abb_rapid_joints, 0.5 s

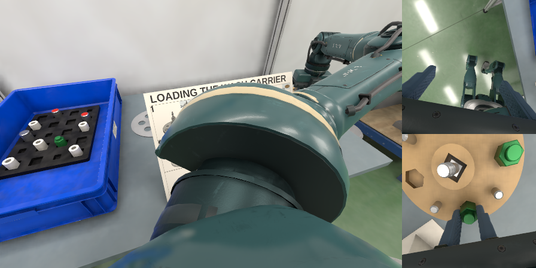R joints 73 138 -100 60 -68 78 -3, -126 -748 110, 0 0 -100, -97 -22 0, 26. L joints 158 43 -121 99 138 -103 48, 353 221 407, 0 0 -100, 0 -100 0, 110. Torso joints 319. Base. Head -72 42. Camera 55 -80 473, 23 -71 -67, -95 -31 0
T_ROB_R: MoveAbsJ [73.3,137.6,-99.8,60.4,-68.3,78.0,-3.5], vmax, fine, tool0;
T_ROB_R: g_MoveTo 25.9;
T_ROB_L: MoveAbsJ [157.5,42.7,-121.0,98.7,138.1,-103.5,48.3], vmax, fine, tool0;
T_ROB_L: g_MoveTo 110.0;
Set_torso [318.6];
Set_base [0.0,0.0,0.0];
Set_head [-72.0,42.0];

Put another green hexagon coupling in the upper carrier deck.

T_ROB_R: MoveAbsJ [73.8,137.5,-100.6,60.7,-68.5,77.2,-3.3], vmax, fine, tool0;
T_ROB_R: g_MoveTo 37.9;
Set_base [0.2,0.0,0.0];
Set_head [-71.9,42.0];
